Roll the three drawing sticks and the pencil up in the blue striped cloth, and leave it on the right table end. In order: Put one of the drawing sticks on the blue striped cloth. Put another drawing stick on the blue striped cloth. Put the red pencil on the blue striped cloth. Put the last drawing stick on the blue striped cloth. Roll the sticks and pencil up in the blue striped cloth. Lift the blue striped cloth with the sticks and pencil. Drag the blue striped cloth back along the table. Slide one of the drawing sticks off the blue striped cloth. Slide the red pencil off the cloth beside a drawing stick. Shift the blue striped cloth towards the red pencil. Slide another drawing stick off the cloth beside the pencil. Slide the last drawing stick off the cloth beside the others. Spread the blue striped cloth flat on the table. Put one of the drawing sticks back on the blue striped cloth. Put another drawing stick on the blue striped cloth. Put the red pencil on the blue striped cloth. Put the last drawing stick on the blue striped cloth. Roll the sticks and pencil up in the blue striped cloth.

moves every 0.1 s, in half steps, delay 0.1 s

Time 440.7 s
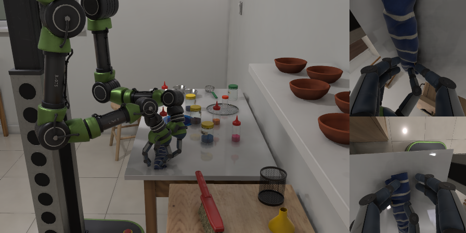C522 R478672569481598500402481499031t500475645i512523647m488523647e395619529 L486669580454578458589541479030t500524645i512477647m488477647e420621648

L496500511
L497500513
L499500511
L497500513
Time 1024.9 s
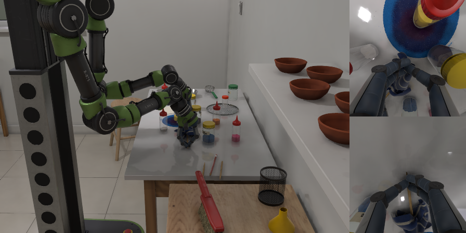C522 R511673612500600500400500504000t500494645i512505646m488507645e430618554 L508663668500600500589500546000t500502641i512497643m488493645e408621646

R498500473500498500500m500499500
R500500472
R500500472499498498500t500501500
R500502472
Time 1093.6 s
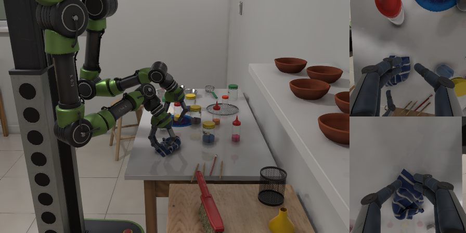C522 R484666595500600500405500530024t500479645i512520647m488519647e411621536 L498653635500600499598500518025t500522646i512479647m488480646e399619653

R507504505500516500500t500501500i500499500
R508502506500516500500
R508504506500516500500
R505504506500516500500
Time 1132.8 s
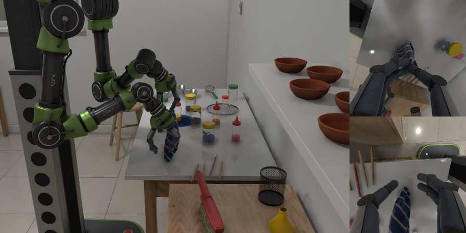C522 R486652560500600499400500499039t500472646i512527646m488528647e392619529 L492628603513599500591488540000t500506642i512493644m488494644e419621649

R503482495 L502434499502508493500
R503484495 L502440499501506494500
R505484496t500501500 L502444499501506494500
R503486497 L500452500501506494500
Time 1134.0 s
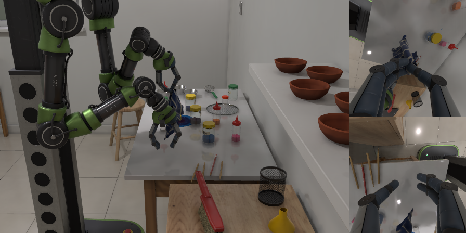C522 R488647559500600499400500499037t500473646i512527646m488527647e394619531 L494606603521598500593480532000t500506642i512493644m488494644e428621639

hold
hold
hold
hold
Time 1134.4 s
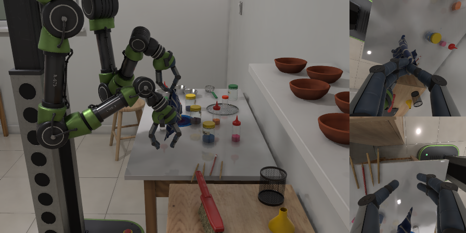C522 R488646558500600499400500499037t500473646i512527646m488527647e394619531 L494606603521598500593480532000t500506642i512493644m488494644e428621639

hold
hold
hold
hold
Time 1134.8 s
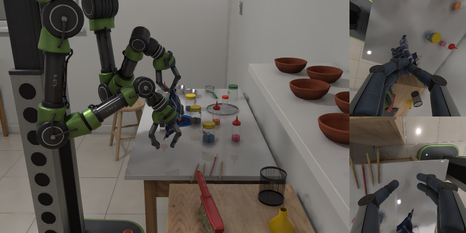C522 R488646558500600499400500499037t500473646i512527646m488527647e394619531 L494606603521598500593480532000t500506642i512493644m488494644e428621639

hold
hold
hold
hold
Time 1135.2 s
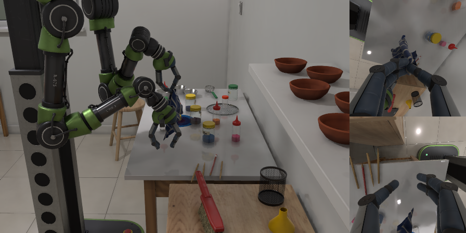C522 R488646558500600499400500499037t500473646i512527646m488527647e394619531 L494606603521598500593480532000t500506642i512493644m488494644e428621639

hold
hold
hold
hold
hold
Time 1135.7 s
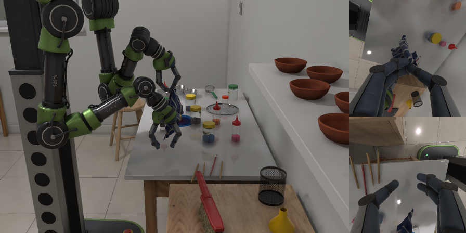C522 R488646558500600499400500499037t500473646i512527646m488527647e394619531 L494606603521598500593480532000t500506642i512493644m488494644e428621639

hold
hold
hold
hold
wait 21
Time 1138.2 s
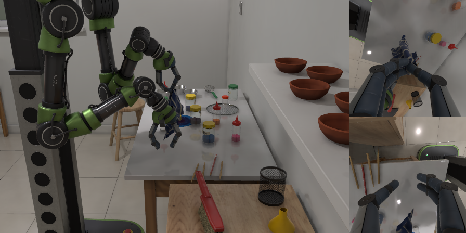C522 R488646558500600499400500499037t500473646i512527646m488527647e394619531 L494606603521598500593480532000t500506642i512493644m488494644e428621639

hold
hold
hold
hold
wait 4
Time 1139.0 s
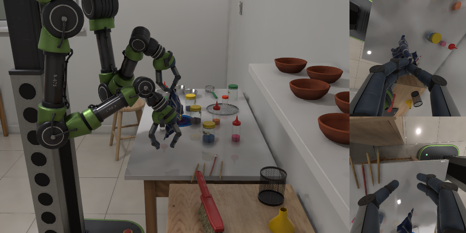C522 R488646558500600499400500499037t500473646i512527646m488527647e394619531 L494606603521598500593480532000t500506642i512493644m488494644e428621639

hold
hold
hold
hold
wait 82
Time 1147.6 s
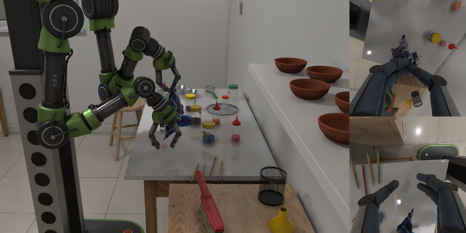C522 R488646558500600499400500499037t500473646i512527646m488527647e394619531 L494606603521598500593480532000t500506642i512493644m488494644e428621639

hold
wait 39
R499498498i500499500m500499500 L499498506502500499500
R499498496500502500500t500501500i500499500 L503498510503500497500
R501500492500504500500 L508500519506502495500
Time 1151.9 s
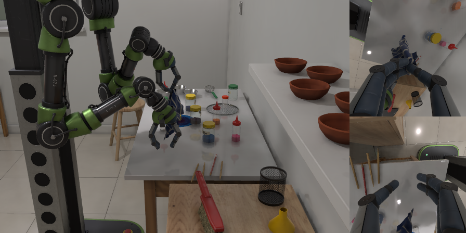C522 R488646558500600499400500499037t500473646i512527646m488527647e394619531 L494606603521598500593480532000t500506642i512493644m488494644e428621639

R501500489500506500500 L512504527509502492500
R502500483500508500500i500499500m500499500 L518506537510502490500
R502500480499510498500t500501500i500499500 L521506545511500488500
R502500477499510498500m500499500 L524506548513500487500
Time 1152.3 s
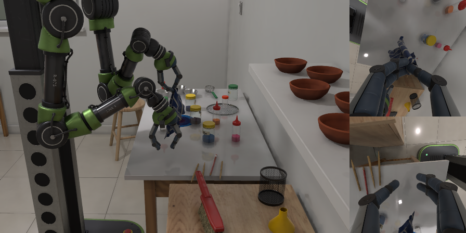C522 R489647556500600500400500502036t500474646i512526646m488526647e394619532 L496607607525597504592475530000t500506642i512493644m488494644e426621642

R502498477500510500500 L524508548513500487500
R502498477500510500500t500501500i500499500m500499500 L522512546513502487500
R504498479500510500500i500501500 L522518546513502487500
R504500479500510500500t500504499i500498500m500497500 L523522543513502487500
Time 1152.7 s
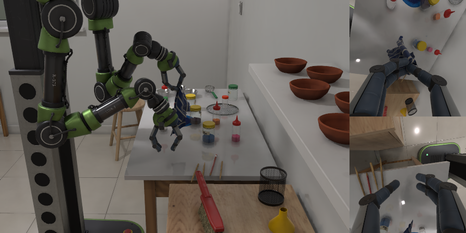C522 R489647552500600500400500509034t500474646i512525646m488525647e394619533 L501608615532594511590466528000t500506642i512493644m488494644e422621647

R501500479500508500500t500501500m500498500 L521526542511500488500
R502500480500508500500t500504499m500498500 L518526537510500490500
R502500483499508498500t500499500m500500501 L514524533506502492500
R503500487m500501500 L509518524506502495500
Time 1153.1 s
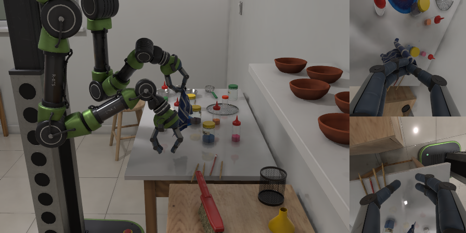C522 R490647549500600500401500514030t500477645i512523646m488523646e393619534 L505613623538591517588459525000t500506642i512493644m488494644e415621652

R501500492500504500500 L507512518505502496500
hold
L501502504
hold
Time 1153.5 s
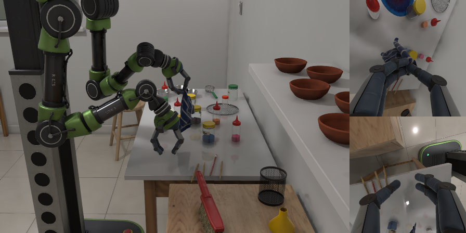C522 R490647547500600500401500517031t500476645i512523646m488524647e394619534 L507615626541589519587456522000t500506642i512493644m488494644e411621655

hold
Rm500499500
hold
hold
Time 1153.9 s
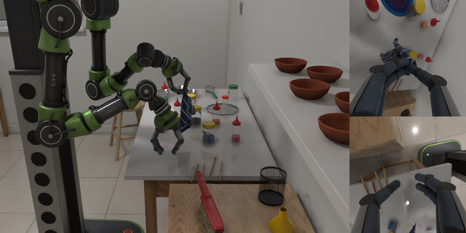C522 R490647547500600500401500517031t500476645i512523646m488524647e394619534 L507615627541589520587456522000t500506642i512493644m488494644e411621655

hold
hold
hold
hold
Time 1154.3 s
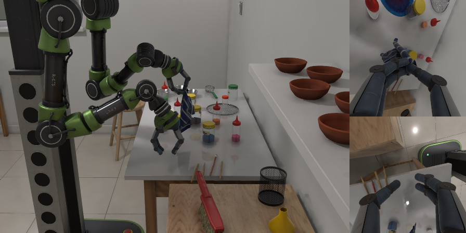C522 R490647547500600500401500517030t500476645i512523646m488523646e394619534 L507615627541589519587456522000t500506642i512493644m488494644e411621655

hold
hold
hold
hold
hold
hold
hold
hold
hold
hold
hold
hold
Lm500512494
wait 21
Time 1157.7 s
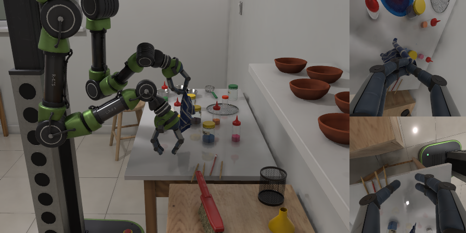C522 R490647547500600500401500517030t500476645i512523646m488523646e394619534 L507615627541589519587456522000t500506642i512493644m488494644e411621655

hold
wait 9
L491514492498498501500
L482530481495498504500
L469548468492498506500
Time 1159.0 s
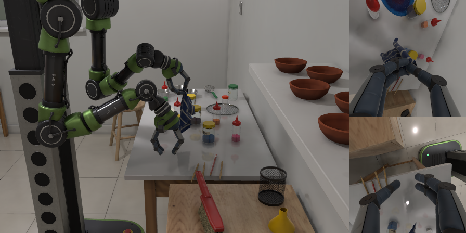C522 R491647547500600500401500517030t500476645i512523646m488523646e394619534 L506617626540589519587456523000t500506642i512493644m488494644e411621655

R497498500 L459556456492500509500
L450554445490502510500
L445550436492502512500
L441546432491504515500
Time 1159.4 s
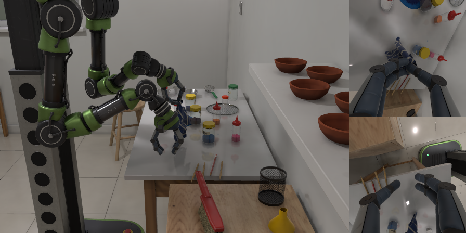C522 R490647547500600500401500517030t500476645i512523646m488523646e394619534 L499626618536592515589462525000t500506642i512493644m488494644e409620659

L441546432491504515500
L444548435490504516500
L444552438488504517500
L445554439488504517500
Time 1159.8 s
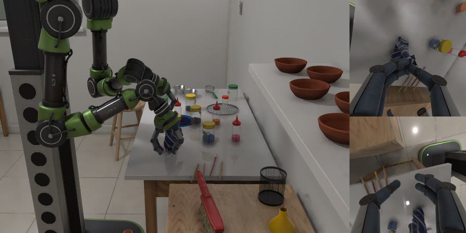C522 R490647547500600500401500517030t500476645i512523646m488523646e394619534 L489635606528596509592471524000t500506642i512493644m488494644e411620661

L448554439488506517500
L451556440488506517500
L453560440487506516500
L453564440487506516500
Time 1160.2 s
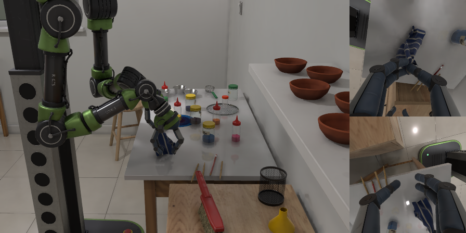C522 R490647547500600500401500517030t500476645i512523646m488523646e394619534 L480645595518598502596482523000t500506642i512493644m488494644e413620661

L455566441487506516500
L455566441487508516500
L453568443487508516500
L453566443487508513500
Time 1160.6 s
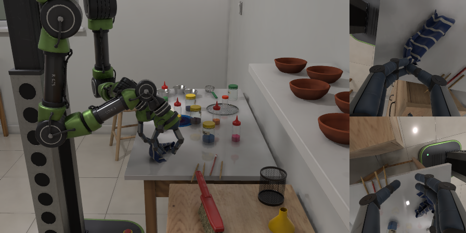C522 R490647547500600500401500517030t500476645i512523646m488523646e394619534 L472656584509599495598492520000t500506642i512493644m488494644e415620660

L456562443489508512500
L462552451489508509500
L468542461491506508500
L479526478
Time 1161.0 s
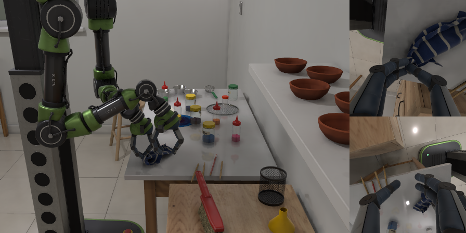C522 R490647547500600500401500517030t500476645i512523646m488523646e394619534 L465667574502599488599500516000t500506642i512493644m488494644e416621659

L490512490
hold
hold
hold
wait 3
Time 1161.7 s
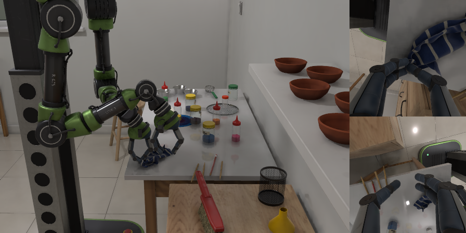C522 R490647547500600500401500517030t500476645i512523646m488523646e394619534 L463669572501599486599501515000t500506642i512493644m488494644e417621658

hold
Lt500487493i500511495m500510495
Lt500497498i500502499m500501499
Lt500510502i500491502m500491502
Lt500514503i500488502m500487502
Lt500515503i500488502m500487502
Lt500508502i500493501m500492501
Lm500497501
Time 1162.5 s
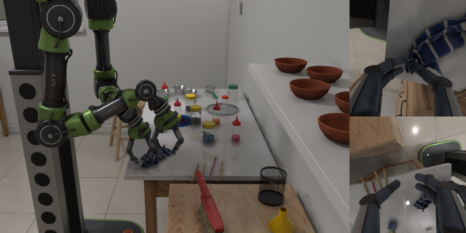C522 R490647547500600500401500517030t500476645i512523646m488523646e394619534 L463669572501599486599501515020t500519645i512482646m488482646e417621658

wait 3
R497500503 L500494503
R495500504 L500490503t500501500i500499500m500499500
R492502506 L500482503
R491502508 L498474504t500502500i500498500m500498500
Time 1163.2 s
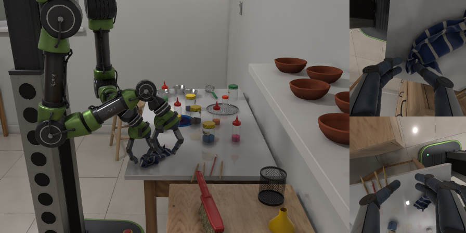C522 R490647547500600500401500517030t500476645i512523646m488523646e393619534 L463669573501599486599501515023t500521646i512481647m488480647e417621658

R488504510502498499500 L498466507
R483504511 L500460513t500502500i500498500m500498500
R480506514 L504458520501500502500
R478508518499498498500 L509458526504500502500t500502500i500498500m500498500
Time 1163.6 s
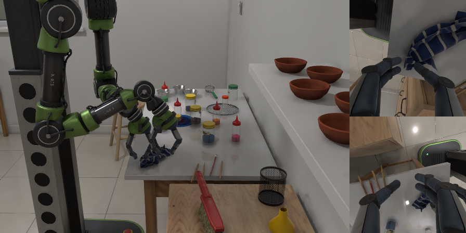C522 R488648548500600500401500516030t500476645i512523646m488523646e391619533 L463664574501599486599501515027t500523646i512479647m488479647e416621659

R477510519499496498500 L515466537506498501500
R478512518 L522474546507498499500t500502500i500498500m500498500
R480512519500496500500 L526480554507498499500
R480512519 L530482556508498501500i500498500
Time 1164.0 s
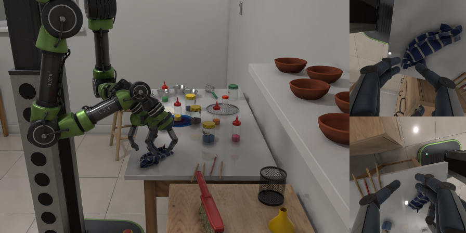C522 R485649551501600500401501515030t500476645i512523646m488523646e388618530 L466657580500599489599502516031t500525646i512477647m488477647e415620660

R478510518500496500500 L530486556508496501500
R478510518500496500500 L532488554507496499500t500501500m500499500
R478512518 L533494556507496499500
R478514518501496502500 L534498555507496499500
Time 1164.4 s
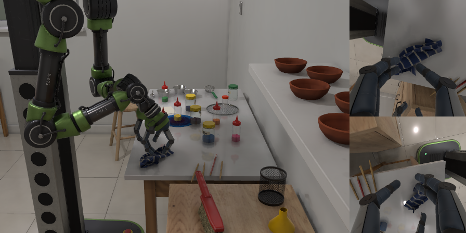C522 R481651555501600500401501512030t500476645i512523646m488523646e385617528 L471655589500600493598501517033t500526646i512475647m488476647e412620662

R478512518500496500500 L534502555507496499500
R480512516500496500500 L535504552t500501500i500499500m500499500
R481512515500496500500 L534504547504498499500
R483512514 L530504543504498499500
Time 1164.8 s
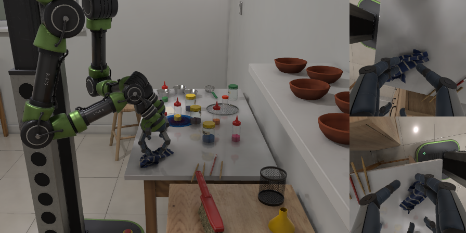C522 R478654558501600500401501510030t500476645i512523646m488523646e383616524 L477655599500600497598501520034t500526646i512475647m488475647e408619663

R486508511 L525504537504498499500
R488506510500498500500 L520504530504498499500
R491504508 L513502523
R492504506500498500500 L508502516
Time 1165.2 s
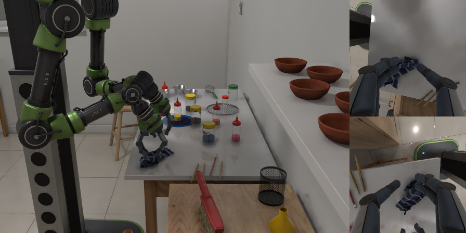C522 R475655560500600500400500509030t500476645i512523646m488523646e382615522 L482656606500600499598500521036t500527646i512474647m488474647e406619662

hold
hold
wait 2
L499500498
L500502497500504500500
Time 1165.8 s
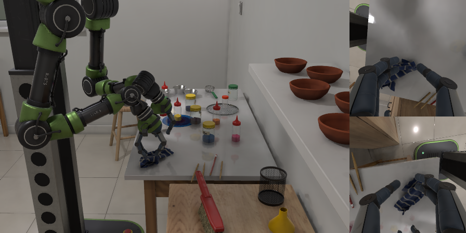C522 R474656560500600500400500508030t500476645i512523646m488523646e382615521 L484656608500600500598500521036t500527646i512474647m488474647e405619662

hold
L500504497500508500500
L499504498500508500500
L497504497500510500500
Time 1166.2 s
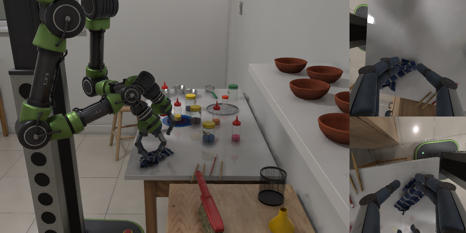C522 R474656560500600500400500508030t500476645i512523646m488523646e382615521 L484656607500600500598500519036t500527646i512474647m488474647e405619662

L499504496500512500500
L501504494500514500500
L499506493500514500500t500499500
L499506493502516499500
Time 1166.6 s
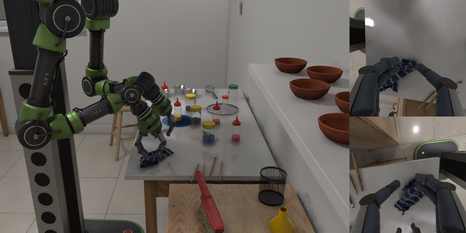C522 R474656560500600500400500508030t500476645i512523646m488523646e382615521 L484657607500600500599500512036t500527646i512474647m488474647e405619662

L499506493502518499500
L499506493500518500500
L501506492499518498500i500501500m500501500
L502506493500518500500
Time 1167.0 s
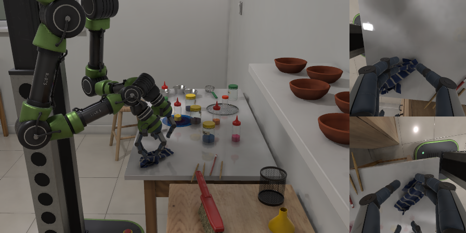C522 R474656560500600500400500508030t500476645i512523646m488523646e382615521 L484658605500600501600500501035t500526646i512474647m488474647e405619663

L501506494500518500500
L502506493500518500500
L501506492500516500500
L501506492500516500500
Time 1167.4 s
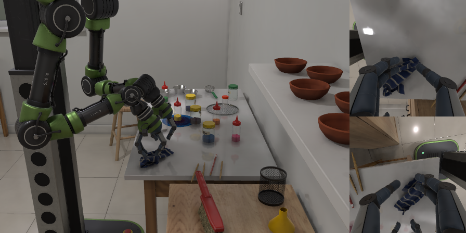C522 R474656560500600500400500508030t500476645i512523646m488523646e382615521 L484660604500600500600500490034t500526646i512475647m488475647e404619663

L501506492500518500500
L501508492500518500500
L501508492499518498500t500499500
L499506493499518498500
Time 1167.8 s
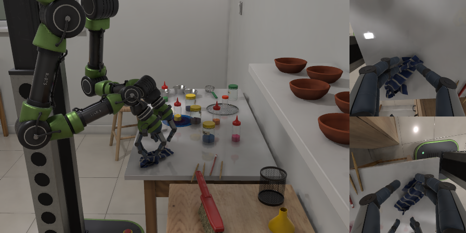C522 R474656560500600500400500508030t500476645i512523646m488523646e382615521 L485661602500600501598500480034t500526646i512475647m488475647e404619663

L499506493500518500500
L499506493500518500500
L500508490500516500500i500501500m500501500
L499510493500516500500
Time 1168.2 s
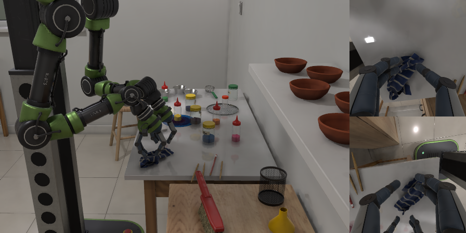C522 R474656560500600500400500508030t500476645i512523646m488523646e382615521 L485662601500600501595500469033t500525646i512475647m488475647e404619663

L499514493500516500500
L499518496500514500500i500501500
L499522496498512501500
L497524497498508501500
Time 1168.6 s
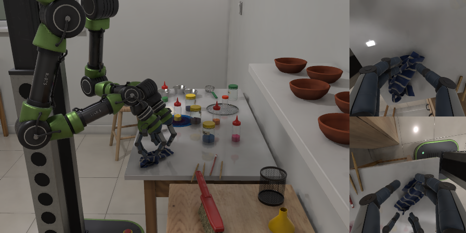C522 R474656560500600500400500508030t500476645i512523646m488523646e382615521 L485665600500600501592500460032t500525646i512476647m488476647e404619662

L497522497500508500500t500499500m500501500
L499520498
L500516497499506498500
L500514497
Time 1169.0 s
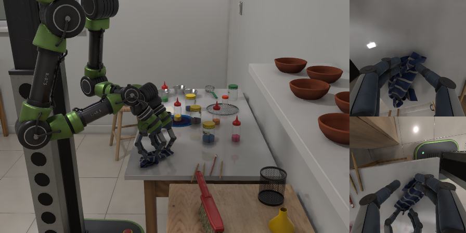C522 R474656560500600500400500508030t500476645i512523646m488523646e382615521 L485668599500600501590500456031t500525646i512476647m488477647e404619662

L500508497
L499506498500502500500
hold
L498500501
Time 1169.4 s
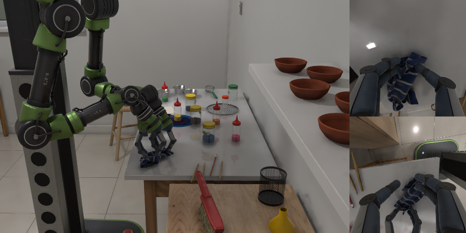C522 R474656560500600500400500508030t500476645i512523646m488523646e382615521 L485671598500600500589500454031t500524646i512476647m488477647e403619662

hold
hold
L500498500t500496499i500502499m500503499
L500496500t500489497i500508498m500509498
Lt500481493i500514496m500515495
